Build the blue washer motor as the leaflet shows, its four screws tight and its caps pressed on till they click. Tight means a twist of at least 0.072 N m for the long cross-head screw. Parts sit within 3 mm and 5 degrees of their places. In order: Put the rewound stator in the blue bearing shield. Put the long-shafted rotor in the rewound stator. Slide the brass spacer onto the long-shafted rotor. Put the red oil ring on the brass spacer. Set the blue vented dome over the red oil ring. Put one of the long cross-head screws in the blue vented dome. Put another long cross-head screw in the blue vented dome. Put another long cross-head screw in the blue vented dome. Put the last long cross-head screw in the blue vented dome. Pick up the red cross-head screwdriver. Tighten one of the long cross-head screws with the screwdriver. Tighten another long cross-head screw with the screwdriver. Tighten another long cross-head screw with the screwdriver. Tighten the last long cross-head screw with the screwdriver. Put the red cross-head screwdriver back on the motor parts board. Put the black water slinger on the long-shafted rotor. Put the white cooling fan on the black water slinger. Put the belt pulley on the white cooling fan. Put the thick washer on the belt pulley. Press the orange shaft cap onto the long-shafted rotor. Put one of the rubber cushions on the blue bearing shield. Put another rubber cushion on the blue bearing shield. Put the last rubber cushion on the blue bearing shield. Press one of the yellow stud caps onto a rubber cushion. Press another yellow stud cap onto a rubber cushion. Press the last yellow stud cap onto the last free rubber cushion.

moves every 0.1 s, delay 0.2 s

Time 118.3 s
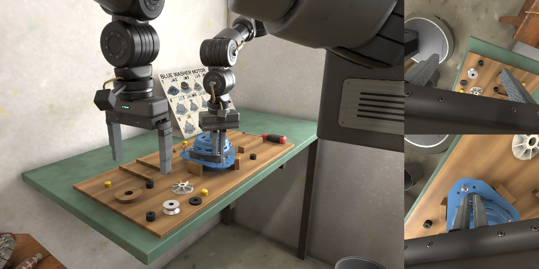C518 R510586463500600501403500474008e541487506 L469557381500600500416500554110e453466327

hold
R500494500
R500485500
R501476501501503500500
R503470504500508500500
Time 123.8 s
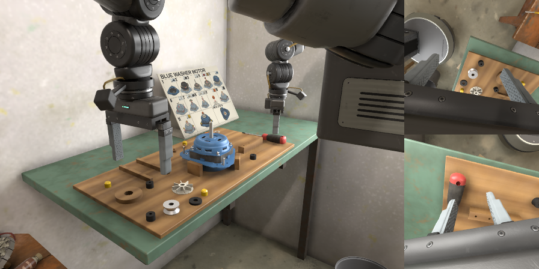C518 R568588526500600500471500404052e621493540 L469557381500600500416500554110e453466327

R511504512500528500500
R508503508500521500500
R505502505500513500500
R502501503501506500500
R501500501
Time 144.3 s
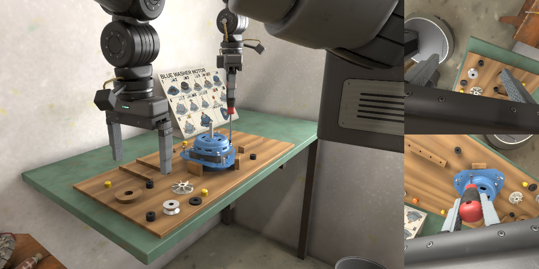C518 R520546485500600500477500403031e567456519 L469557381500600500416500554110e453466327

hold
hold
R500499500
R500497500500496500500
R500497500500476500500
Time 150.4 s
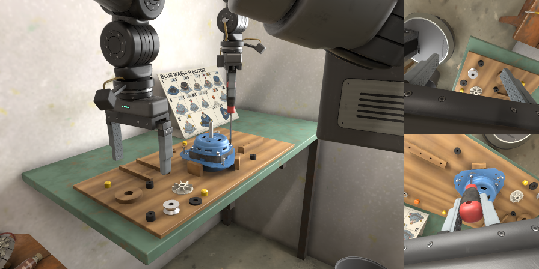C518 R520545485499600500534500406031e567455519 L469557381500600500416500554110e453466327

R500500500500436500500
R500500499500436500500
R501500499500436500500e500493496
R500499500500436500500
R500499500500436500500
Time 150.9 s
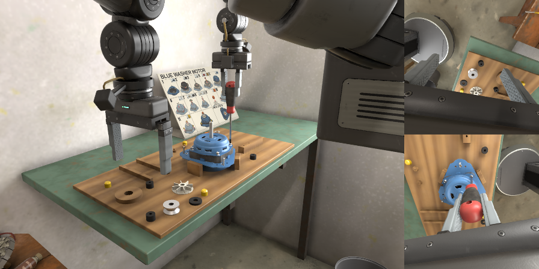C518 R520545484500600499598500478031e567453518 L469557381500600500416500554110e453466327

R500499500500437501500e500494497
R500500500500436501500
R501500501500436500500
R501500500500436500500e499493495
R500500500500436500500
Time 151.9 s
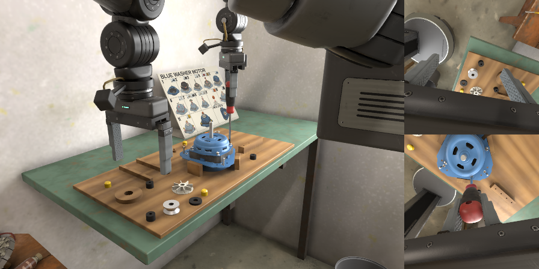C518 R520545485501600500456500590031e567447514 L469557381500600500416500554110e453466327

R500499500500436500500
R500500499500440500500
R500502499500461500500
R500504500500489500500
R500504500499522500500
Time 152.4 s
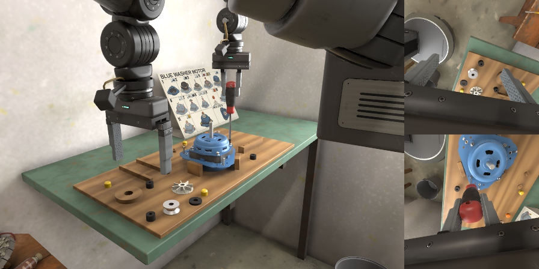C518 R521546485501600501401500511031e566444512 L469557381500600500416500554110e453466327

R500502500499547501500e501505504
R500502500499561501500
R500502500499565501500
R500502500500565501500e501508506
R499502500500565501500
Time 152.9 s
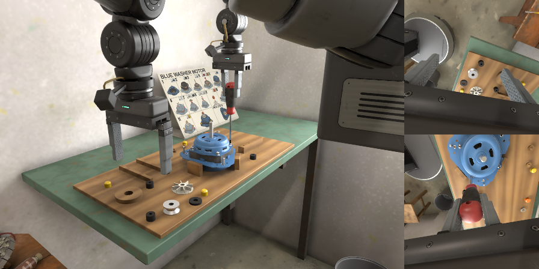C518 R521546485501600501444500583031e566447513 L469557381500600500416500554110e453466327

R499502500500565501500
R499502500500565501500e501507505
R499502500500565501500
R499502501500565501500
R500502501500565501500e502507506
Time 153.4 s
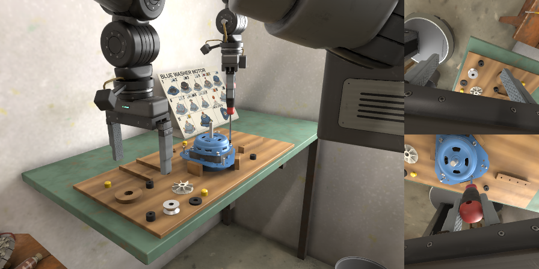C518 R521546484501600500550499587031e566450515 L469557381500600500416500554110e453466327

R500502501500565501500
R500502500500565501500
R499502500500565500500e500507503
R499502501500565500500
R500502501500565500500
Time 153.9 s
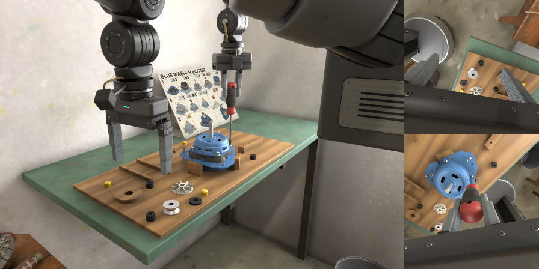C518 R520546484500600499600500493031e567453518 L469557381500600500416500554110e453466327

R500502501500565501500e500506503
R500502501500565500500
R500502501500565500500
R500502500500565500500e499506502
R500502500500565500500
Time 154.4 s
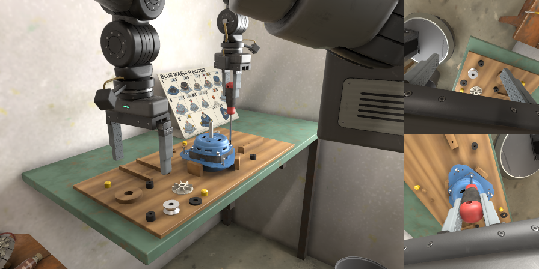C518 R520546485499600500537500407031e567456519 L469557381500600500416500554110e453466327

R500502500500561500500
R500502501500540500500
hold
hold
R501502500
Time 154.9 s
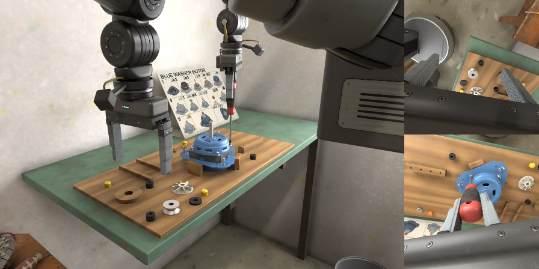C518 R520546485500600500470500405031e566458520 L469557381500600500416500554110e453466327

hold
R500500500
R500498500499501500500
R500497500499488500500e502494499
R501497500500463500500
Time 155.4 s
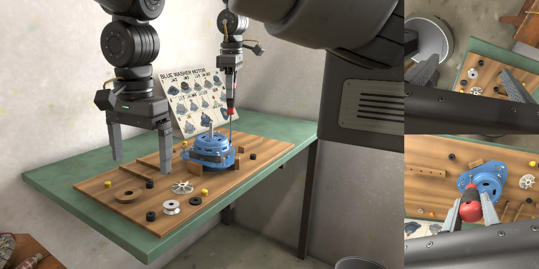C518 R520546485500600500469500405031e567458520 L469557381500600500416500554110e453467327

R501499500500444500500
R500500500500438500500
R500500500500437500500e501494497
R500499500500436500500
R500499500500436500500
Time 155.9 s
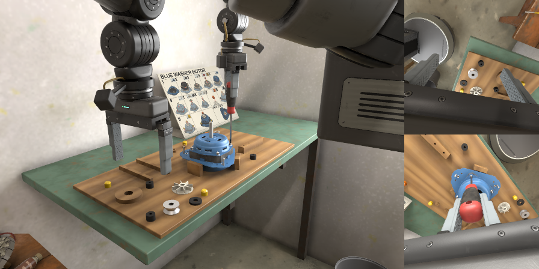C518 R520545485500600499563500422031e567455519 L469557381500600500416500554110e453466327

R500499500500436500500e500494497
R500500500500436501500
R500499500500436501500
R501500500500437500500e499494496
R500500500500436500500
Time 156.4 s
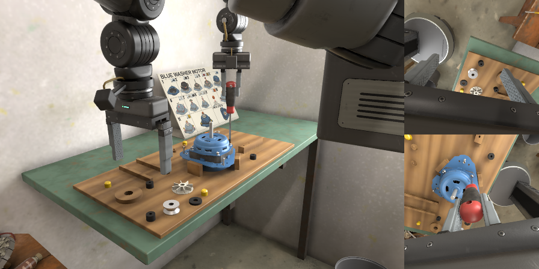C518 R520545485500600499599500512031e567453518 L469557381500600500416500554110e453466327

R500500500500436500500e499492495
R500499500500436500500
R500499500501437501500
R500500500500436501500e499493494
R500500500500436500500
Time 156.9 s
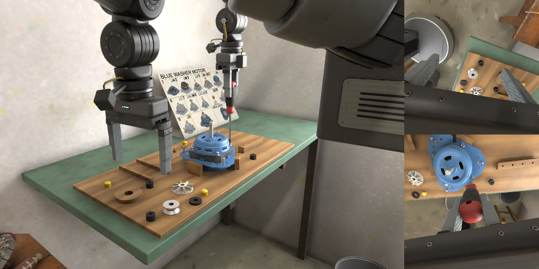C518 R520545485501600500533500595031e567449516 L469557381500600500416500554110e453466327

R500499500500436500500
R500500500500436500500
R500500500500437500500e500493495
R500500500500436500500
R500499499500436500500
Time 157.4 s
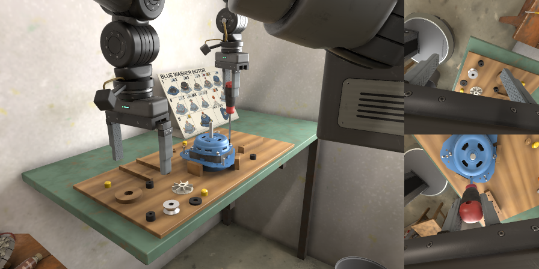C518 R520545485501600501422500562031e567446513 L469557381500600500416500554110e453466327

R500501499500449500500
R500503500500474500500
R500504500499506500500e499501500
R500503500499537501500
R500503500500556501500
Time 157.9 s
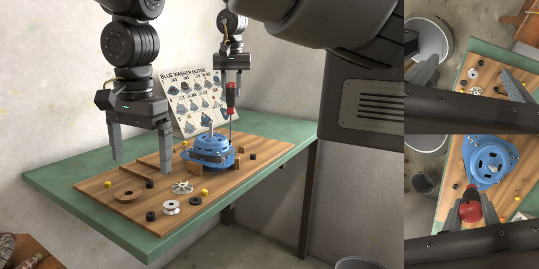C518 R520546485501600501401501516031e566444512 L469557381500600500416500554110e453466327

R500502500499563501500
R499502500499565501500e501508506
R499502500499565501500
R499502500500565501500
R499502500500565501500e501508505
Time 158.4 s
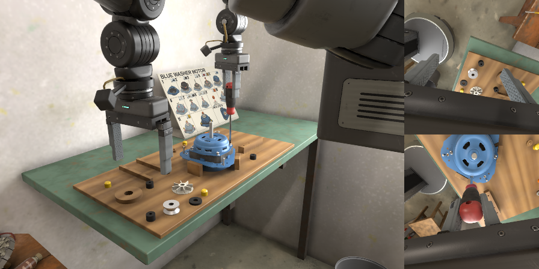C518 R521546485501600500463500593031e566447514 L469557381500600500416500554110e453466327

R499502500500565501500
R499502500500565501500
R500502501500566501500e502507506
R500502501500565501500
R500502501500565501500
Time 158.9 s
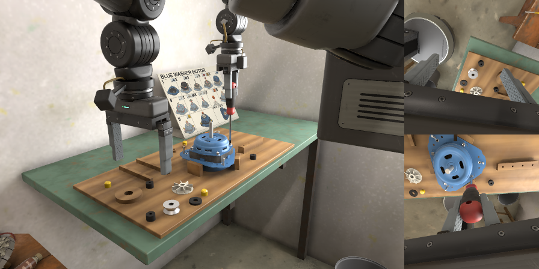C518 R521546484501600499576500565031e567451516 L469557381500600500416500554110e453466327

R499502500500565500500e500507504
R499502501500565500500
R500502500500565500500
R500502500500566500500e500507503
R500502501500565500500
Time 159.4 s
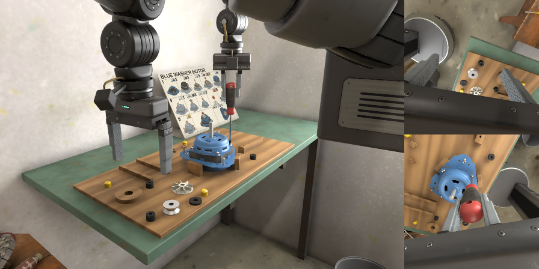C518 R520546484500600500592500460031e567454518 L469557381500600500416500554110e453466327

R500502501500565500500
R500502501500565500500e499506503
R500502501500565500500
R500502500500565500500
R500502500500552500500e500504502
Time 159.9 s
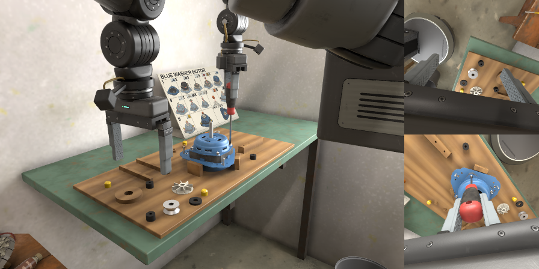C518 R520546485500600500516500401031e567456520 L469557381500600500416500554110e453466327

R501502500500528500500
hold
R500502500499502500500
R500502500499501500500
hold
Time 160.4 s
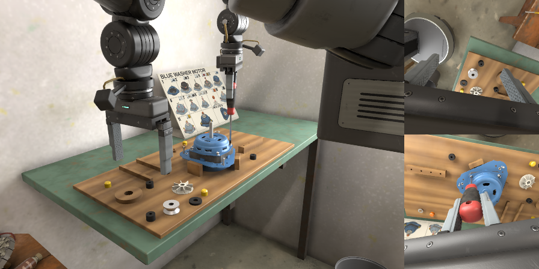C518 R520546485499600501470500405031e566457520 L469557381500600500416500554110e453466327

R500499500
R500497500500497500500e502489496
R500497500500476500500e502485494
R501498499500452500500
R501499500500439500500e501493497
R500499500500436500500
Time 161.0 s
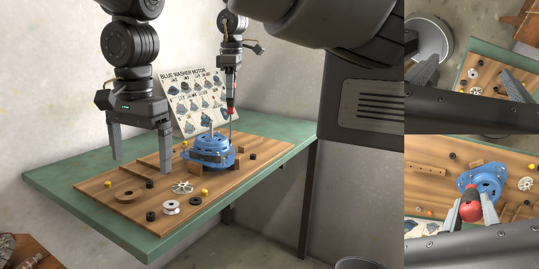C518 R520545484499600500501500400031e567454518 L469557381500600500416500554110e453466327

R500500501500436500500
R500500500500437500500
R500499500500437500500
R501499500500437500500
R501500500500437500500
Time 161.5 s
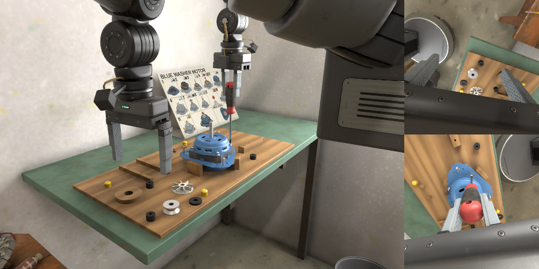C518 R520545485500600499591500458031e567452517 L469557381500600500416500554110e453466327

R500500500500436500500e500493496
R500500500500436501500
R500499500500436501500
R500499499500436500500e499493495
R500499500500436500500
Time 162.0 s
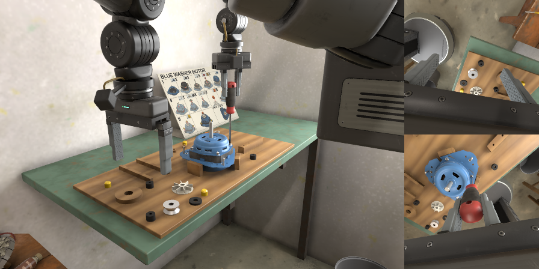C518 R520545485500600499584500554031e567450516 L469557381500600500416500554110e453466327

R500500500500436500500
R500500500500436500500e499493495
R500500500500436500500
R500499500500437500500
R501499500500437500500e500492495
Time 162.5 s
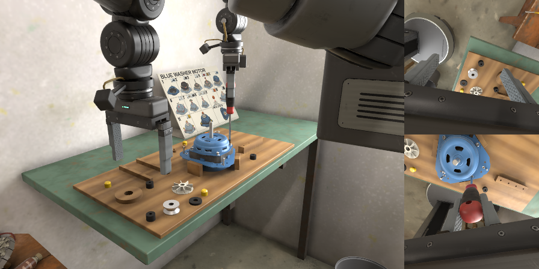C518 R520545485501600500477500597031e566446513 L469557381500600500416500554110e453466327

R501500500500437500500
R500500500500437500500
R500500500500440500500
R500502500500461500500e500504502
R500504500500488500500e500511507
